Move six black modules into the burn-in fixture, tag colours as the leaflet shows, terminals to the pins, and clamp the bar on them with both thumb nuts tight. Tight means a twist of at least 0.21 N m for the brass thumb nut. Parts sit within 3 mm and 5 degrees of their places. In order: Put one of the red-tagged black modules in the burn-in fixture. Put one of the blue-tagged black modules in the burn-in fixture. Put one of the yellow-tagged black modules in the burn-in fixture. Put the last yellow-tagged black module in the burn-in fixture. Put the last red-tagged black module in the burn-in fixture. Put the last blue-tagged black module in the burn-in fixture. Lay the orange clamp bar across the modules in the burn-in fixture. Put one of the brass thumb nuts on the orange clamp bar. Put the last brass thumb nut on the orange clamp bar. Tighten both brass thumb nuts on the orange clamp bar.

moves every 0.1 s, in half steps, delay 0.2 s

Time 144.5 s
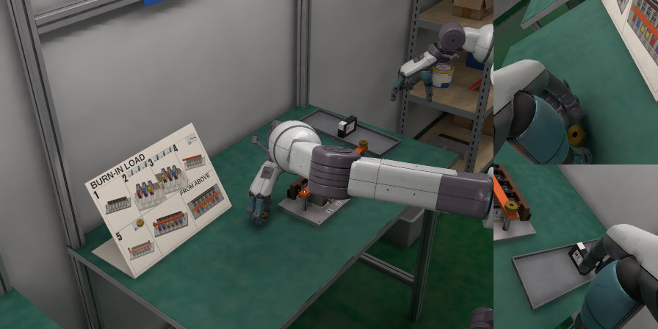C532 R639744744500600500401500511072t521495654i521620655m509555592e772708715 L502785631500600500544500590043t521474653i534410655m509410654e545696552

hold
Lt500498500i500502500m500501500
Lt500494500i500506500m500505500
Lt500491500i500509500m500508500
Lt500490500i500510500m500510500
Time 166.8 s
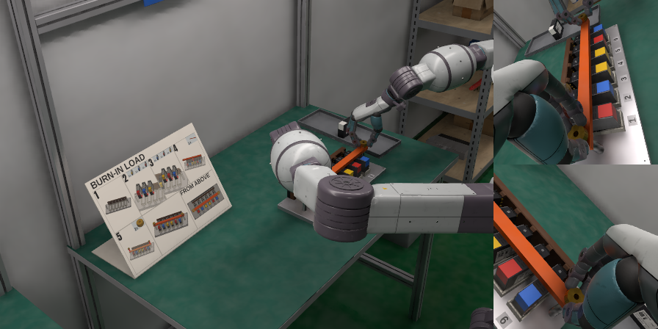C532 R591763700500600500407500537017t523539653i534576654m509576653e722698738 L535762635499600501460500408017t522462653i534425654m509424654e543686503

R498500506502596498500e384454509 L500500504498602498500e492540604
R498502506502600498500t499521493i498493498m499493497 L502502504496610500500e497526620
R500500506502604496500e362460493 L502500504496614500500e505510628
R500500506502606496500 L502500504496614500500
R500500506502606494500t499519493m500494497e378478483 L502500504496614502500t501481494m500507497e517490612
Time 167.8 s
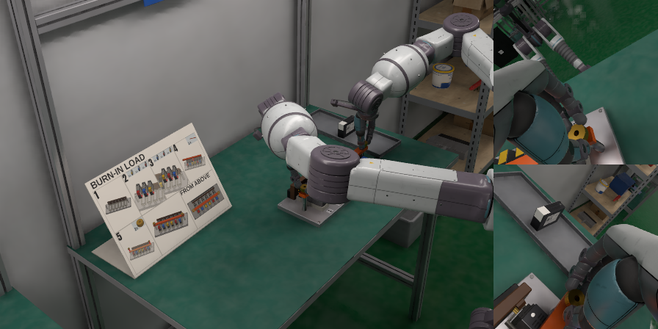C532 R590763700499600499547501588021t520535653i533576653m508577654e671684736 L535762636501600502421500561020t523463653i535423654m509424654e544695549

Rt502501499i500503500m500502500 Lt499501500i500499500m500498500
Rt502497499i500506500m500506500 Lt499505500i500495500m500493500
Rt502494500i500508501m500508501 Lt499508500i499490500m500491500
Rt501494500m500507501 Lt499506500i499492500
Rt500497501i500504501 Lt499502500i499496500
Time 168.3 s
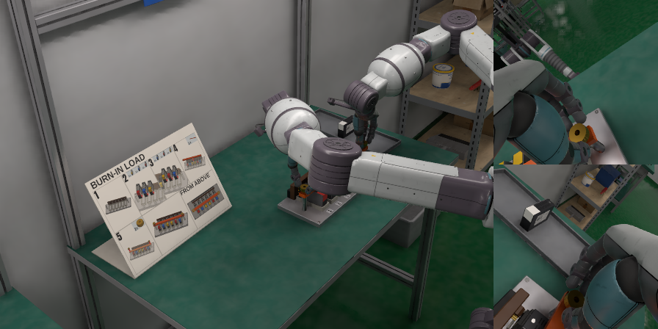C532 R590763700500600500551500586029t522532653i533581654m509581653e668681735 L535762636501600501425500566029t522468653i534419654m509418654e545692552

Rt499500500 L500500498500498500500
R500494500500488498500 L500494498498486502500
R500486498500470498500 L498488496496470502500
R500486498500446498500m500501500e538492506 L498488498498446502500e494498470
R502494498500424500500e560498512 L500494498500426500500e486502448
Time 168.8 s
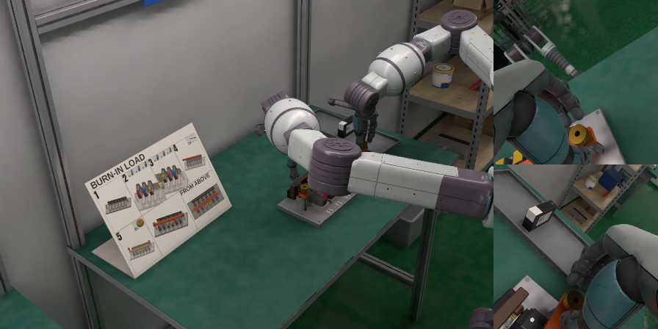C532 R590762700501600500546500589038t521528653i533587655m509586654e669681735 L535762635500600500420500560038t521472653i533413654m509413654e545692552

R502498500500406500500 L500498498500408500500
R502498500500394502500e618526519 L500500498502396500500e482504404
R502498500500392502500 L500498498502392498500e486494392
R502498498498396504500 L500496498504396498500
R502500500498400504500 L500498498504402498500e498482390
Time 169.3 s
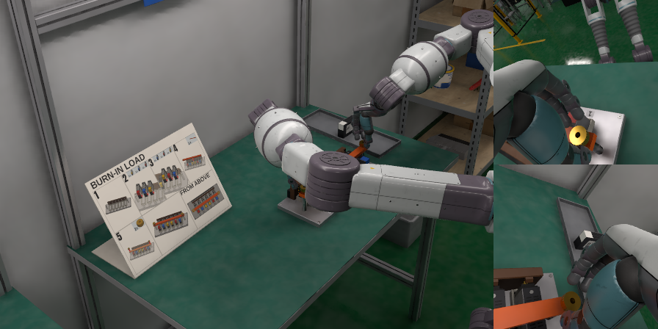C532 R590761700503600501470500595038t521529653i533587655m509587654e686682738 L535761635499600497401499488038t521471653i533413654m509413654e542692537

R502500502498406504500 L498500498504406500500
R502500502498410504500 L498498500504412500500e508462410
R500500502498418504500 L500500500504420500500
R500498502496424504500 L500498500504426500500e516440446
R500500502496428502500 L500500500504428500500
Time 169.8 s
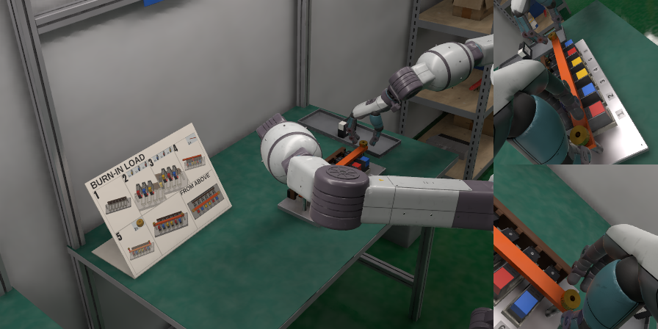C532 R591761700501600503408500539038t521529653i533587655m509587654e717694739 L535760635501600498444498417038t521471653i533413654m509413654e542685512

R500500502496436500500 L500498498504436500500e524414478
R500500502498442500500 L502500500502442502500
R498500502498444502500 L502500500502446502500e538382530
R500500502496446502500 L502500500502448502500
R500498502496458500500 L500498500500456502500
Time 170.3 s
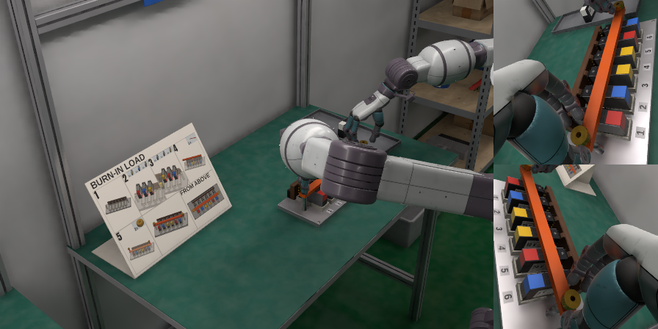C532 R591761700500600503402500480038t521529653i533587655m509587654e725699737 L535760635502600499500499400038t521471653i533413654m509413654e548665506

R500498502498468500500 L500498500500468502500e558388576
R498500500498474500500 L500500498500474502500
R498502500500476500500 L498500496500476500500e550426566
R500500500500476500500 L500498498498476500500e530460540
R500500500500474500500 L500502498498476500500e512486518
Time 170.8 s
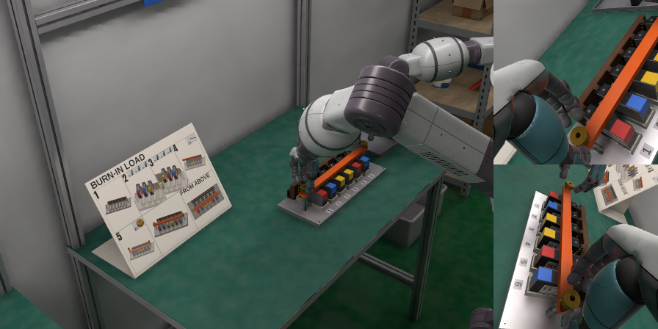C532 R591760700498600501414499448038t521529653i533587655m509587654e723698738 L535760635502600501533500406038t521471653i533413654m509413654e561635523

R498498500500474500500 L500500500500474502500
R498500500500476498500 L500498502500474502500e480526474
R498500500500470498500 L498498500500470500500e468544462
R500502498500452498500e458496506 L498500500500452500500e460558462
R500502500500434498500 L498502500500434500500
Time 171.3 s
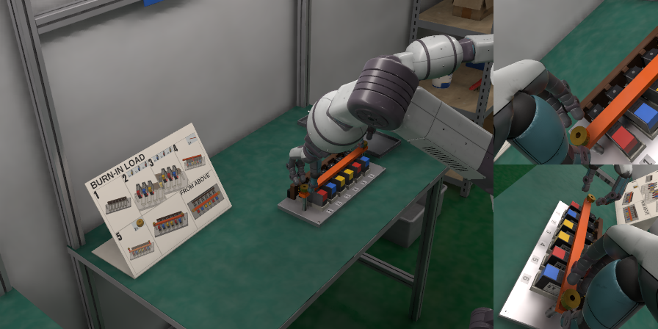C532 R591760700498600501429499430038t521529653i533587655m509587654e719696739 L535760635501600501554500416038t521471653i533413654m509413654e563632525

R498502502500420498500 L498500502500422502500
R498500504500406498500e400478506 L502500504500408502500e508492574
R500502502500396498500 L504500502498396502500e520484604
R498504500500392498500e380478495 L502500502498392502500e504514598
R498510500500396496500t500501500i500497500m500498500 L502502502498394500500e470574572
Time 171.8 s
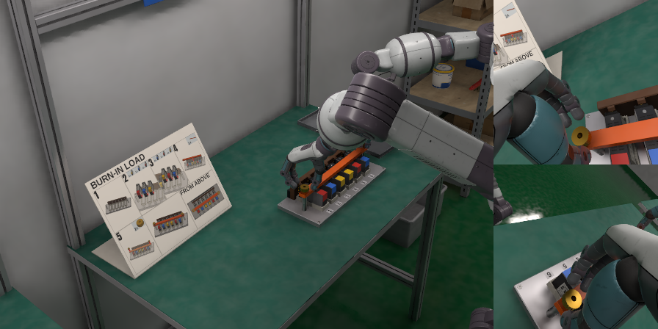C532 R591760700497600500490499400038t521529653i533587655m509587654e702694740 L535760635501600503595500469038t521471653i533413654m509413654e558640527

R496510498502418496500t500505500i500494500m500495500 L500508500496392500500e446624552
R496510496504442496500t500508500i500491500m500492500 L500514496496396498500t500497500m500501500e460614558
R498504500502470498500t500510500i500494500m500490500 L502516500496416498500t500493500i500504500m500505500
R502500502502490498500t500509500i500494499m500495500 L506508504496442500500t500491500i500507500m500508500
Rt500503500i500498499m500495500 L508504502496470500500t500501500i500510501m500510501
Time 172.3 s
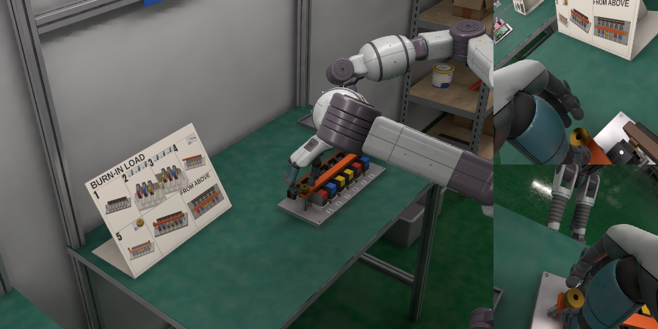C532 R590763700499600498560499420025t521535653i533580655m509581654e679691738 L534761635499600503580499560036t521470653i533413654m509414654e551659544

Rt501503499i500495499m500498499 Lt500503500i500509501m500504501
Rt503513496i499493498m500493497 Li500504500m500504500
Rt504522493i498489497m500490495 Lt500499499i500502499m500501499
R502500502t503519494i498491497m500492496 L502502502t501492498i500503498m500504498
Rt503514496i499493498m500494497 Lt502484497i499507498m499507498
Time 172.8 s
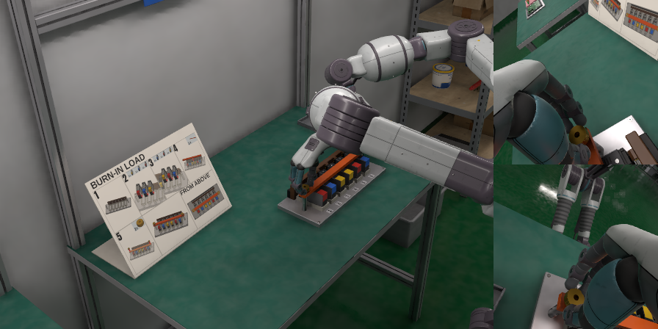C532 R590763700500600499561499421019t521537653i534577654m509577654e677690738 L535762635499600501567500574025t521469653i533424655m509423655e551663551

Rt503515496m500493497 L502500502t502478494i498511497m499510496
R504500502t503518494i499491497m500491496 L502500504t501483496i499510498m499508497
Rt503521493i498490497m499490496 Lt502483495i499510497m500509496
Lt502482495i498511496
Lt502480494i498511496m500511496
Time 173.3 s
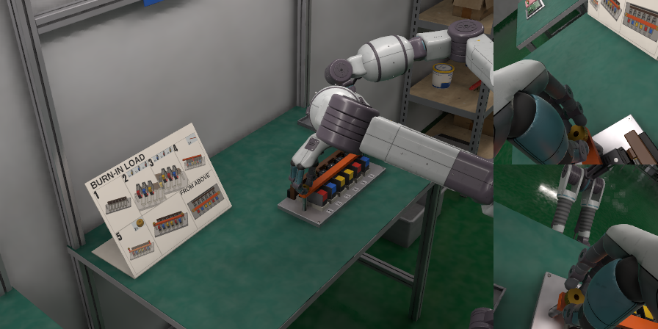C532 R590763700500600499561499421018t521538653i534576654m509577654e677690738 L535762635499600501567500574017t521463652i534426655m508426654e551663551

hold
R504498502500514500500 L502500502500516500500
R504498502500538500500 L502500502500542500500e498486474
R504498502500566500500 L502500502502570500500
R504498502500588502500e590510510 L502500502502594500500e492476420
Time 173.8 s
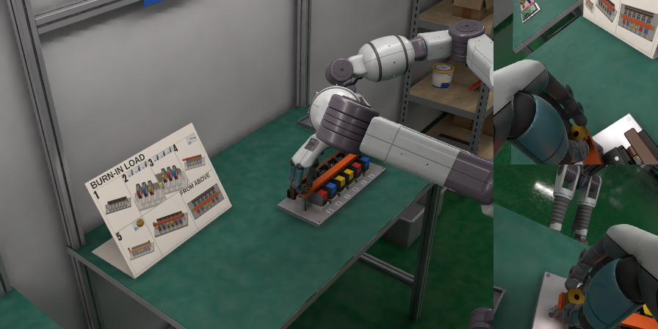C532 R590763700500600499555499416017t521539652i534576654m508577654e678691738 L535762635499600500573500568016t521463652i534426654m509426654e551663550

R504500502500602502500 L502502502502610500500
R504498502500606502500 L502500500502614500500e489496386
R502500502498604502500 L502500500502610498500e491504384
R502500502498598502500 L502502500502604498500e494510392
R502498502500592502500 L502502500502596498500
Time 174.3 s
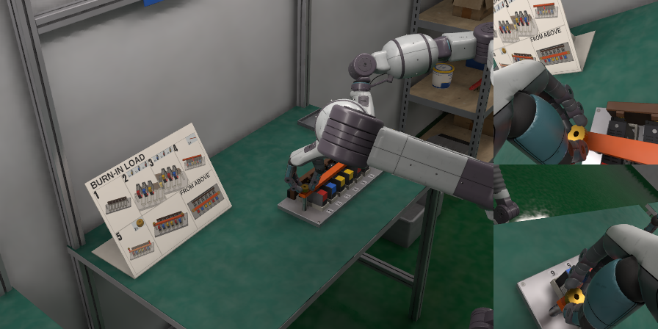C532 R591763700500600501476501403017t522539652i534576655m508577654e699694740 L535762635500600500599500485016t521463652i534426654m509426654e549659530

R502498502500580504500 L502500500504584498500e498516422
R502500502500568504500 L502502500504572496500e506492454
R502498502500562504500 L504502500502566496500
R500498504500556502500 L504502502500560498500e506488486
R500498502500550502500 L502502500502552498500
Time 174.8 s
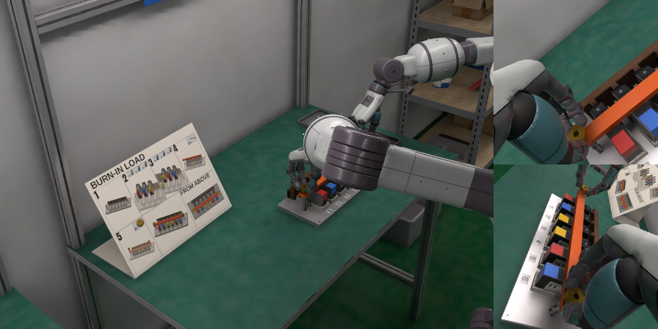C532 R591763700500600501417500444017t523539652i534577655m508576654e720698739 L535762635500600500559500419016t521463652i534426654m509425654e549659510

R500498502500546502500t500519494i498488496 L502502500502548496500t504480494e492528482
R500498502502546502500 L502500502500548496500e478574470
R500498502502546502500 L502502502500548498500e472606462
R500498502502550500500 L502502500500552498500e472626466
R500498504500554500500 L502502500500556498500
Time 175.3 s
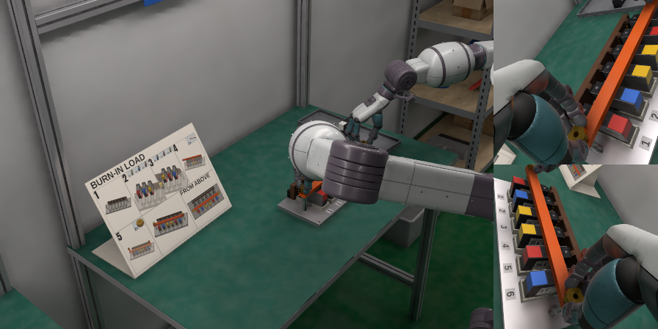C532 R591763700499600501401499485017t524539652i534577655m508576654e726700737 L535762635500600500515500401016t521463653i534426654m509426654e548664504

R500500504500556500500t498519493 L502502500500560496500
R500500504502560500500e470486506 L502502500498564498500
R500500504502568500500 L502502502498574498500
R500500504502576500500 L502502500498584498500
R500500504502586498500e406464512 L502502500498592498500e490542586
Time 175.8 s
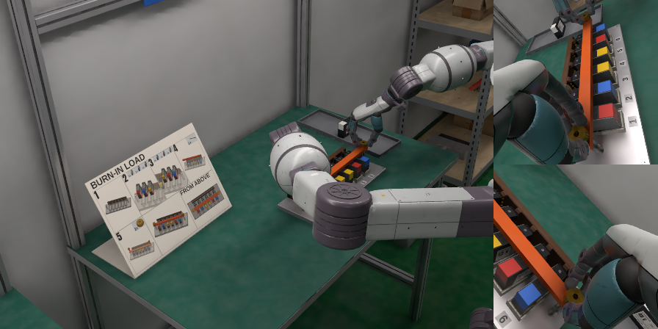C532 R591763700500600501407500536017t523539652i534577654m508575654e722699738 L535762635500600500462500408016t522463653i534426654m509426654e543690502

R500500504502596498500 L502502500498602500500
R500498504502602498500i498490497m501493497e366454503 L502502500498608500500e497516620
R500500504502604496500 L502502502496612500500e505500628
R500498506502606496500 L502502502496614502500e511482628
R502498504502606496500t500521494i498492498m499495498e376478483 L502500502496614504500t501480494e517474612
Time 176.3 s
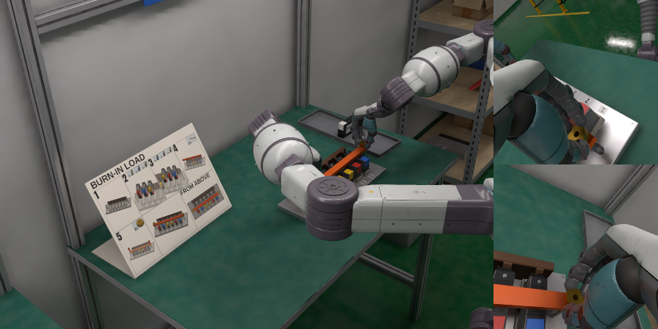C532 R591763700499600499463500593017t522538652i534575654m509575653e699691740 L535762635501600501404501472016t522463653i534426654m509426654e540701524

R502500504502598494500t500511497i499497499m500497499e394474480 L502500502496604504500t500490498i499505499m500504498
R502500504502584494500t501500500i500501500m501500500e416454476 L502500502494592504500t499500500i499500500m500499500e520462578
R502498502502558496500m500501500e444454480 L500500500496562504500i500499500e514456552
R502498502502528496500t501501500i500502500m500501500 L500500502496528504500t499500500m500499500
Rt501501500i500502500m500501500 Lt500500499m500499500
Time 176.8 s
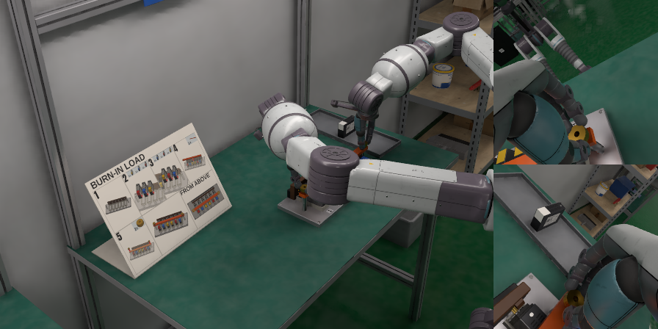C532 R591763700500600500545500589020t520534653i534575654m510575653e671683736 L535762635500600500420500560019t523465653i534425655m509426654e544696549

Ri500502500m500502500 L500502500t500501500i500499500m500498500
Rt502498499i500506500m500506500 Lt500505500i500494500m500494500
Rt502495499i500509500m500510500 L500500500500500500500t499510500i500488499m500488500
Rt502494500i500508501m500508501 Lt499508500i499490500m500490500
Rm500505501 Lt499503500i499495500
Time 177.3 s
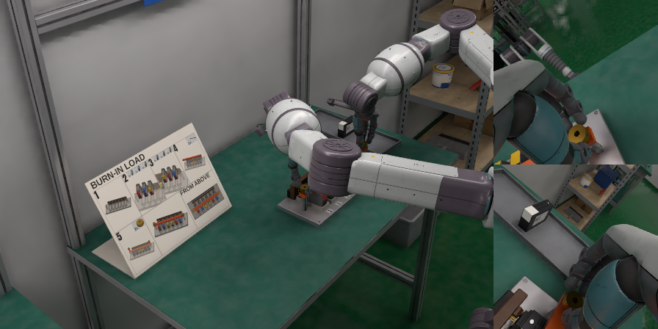C532 R591763700501600501551499586029t521531653i534580654m509580653e668680734 L535763635499600499424500565028t523469653i535420655m509421654e545692552

R500500500498498500500t500500501i500502500 Lt500498500
R500496498498486500500t499502500 L498494500500488500500t500497500
R500488496498470502500 L496488500500472500500
R498488496500446502500e542496508 L496488500502448500500e492502466
R500494498500424502500e564500512 L500496498502426500500e486504448
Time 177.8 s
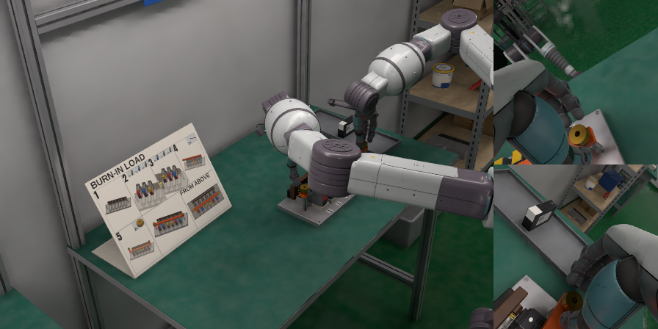C532 R591762700502600500545500589038t522528653i534587654m509587654e668680735 L535762635499600499420500560039t522472653i534413654m509413654e545693552

R502500500500406500500 L500500498502408500500
R502500500498394502500e618526519 L500500498502396498500e482504402
R502500500498392502500 L500498498502394498500
R502498500500396502500 L500496498502396498500e493490388
R502500500500402504500 L500500500504402498500e498480392
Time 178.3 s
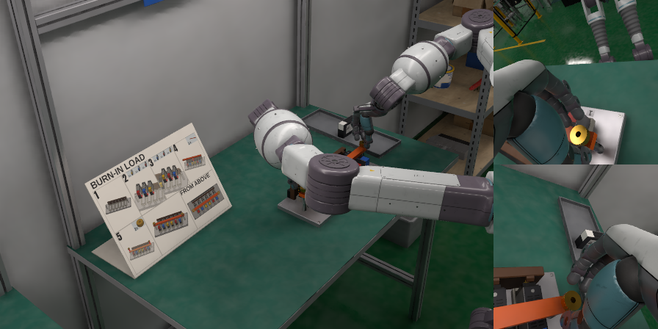C532 R590761700502600500469501595038t521528653i534587654m509587654e687682738 L535761635499600498401499488038t522472653i534413654m509413654e542693537

R502500500498408504500 L498498500504408500500
R502502500496412502500 L500500498504414500500
R500500502496418502500 L500500498504420500500
R500500504496422504500 L500502498504424500500
R500500502496426504500 L500500500504428500500e520416464
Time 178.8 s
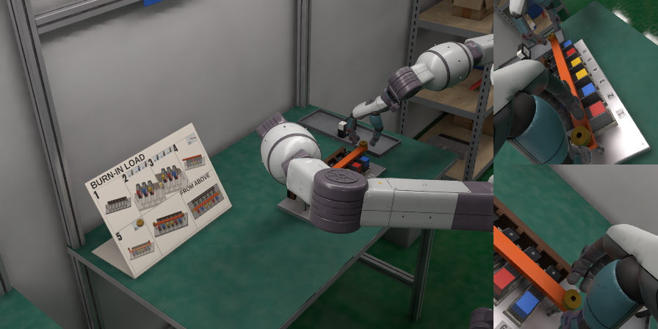C532 R591761700502600502408501540038t521528653i534587654m509587654e716694739 L535761635500600498443498418038t522471653i534413654m509413654e542687512

R500502502498436502500 L502498500504436500500
R500500504498444502500 L502498500502444502500
R500502502498448500500 L502502500502448502500e532392520
R498500502498448500500 L500500500502448502500
R500500500498452500500 L500498500500454502500
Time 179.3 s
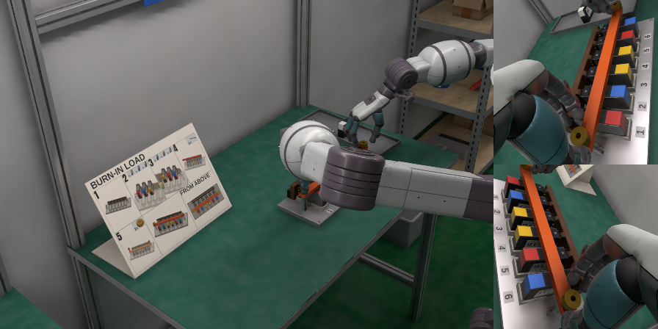C532 R591761700500600502402500481038t521528653i534587654m509587654e725699738 L535761635501600499498499400038t522471653i534413654m509413654e547668505

R502502502496460500500 L502500498500460500500
R500502502498464500500 L502500498500464500500e544416558
R498500500500466500500 L500500498498466502500e528452536
R498500498500466498500 L498502498498466502500e504494508
R498500498500466498500 L498502498500464502500e486524486
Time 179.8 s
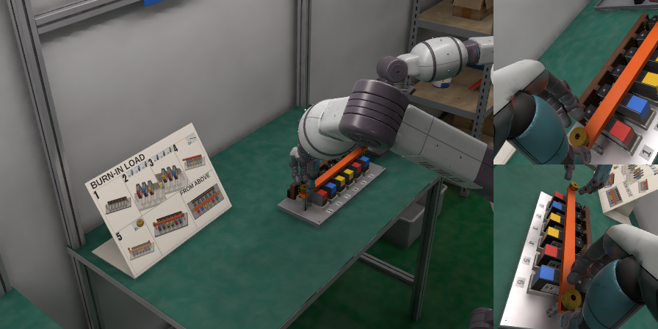C532 R591761700499600501417500444038t521528653i534587654m509587654e722698738 L535761635501600500536500407038t522471653i534413654m509413654e558640518

R498500500500456498500 L498500500500456500500e472550472
R500500500500436498500 L500500500500436500500e464568478
R500502502500420498500 L500500500500420502500
R498502502500406498500 L500500502500408502500
R498502502500396498500 L502500504498398500500e506492596
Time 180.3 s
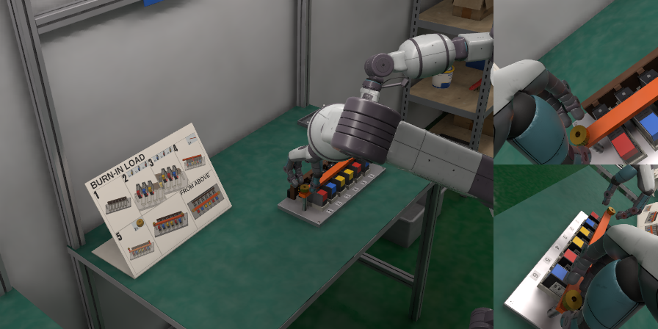C532 R591761700499600501450500414038t521528653i534587654m509587654e713695739 L535761635501600501573499432038t522471653i534413654m509413654e554648516

R498504502500390498500 L502500504498390500500e513486616
R498508500500390496500m500499500 L502500502498388502500
R498510498502408496500t500504500i500496500m500496500 L502506500496390502500e492548596
R498508498502432496500t500507500i500493500m500492500 L502510500496392500500m500501500
R500506500504462496500t500510500i500490500m500490500 L502514498496408498500t500497500i500504500m500504500
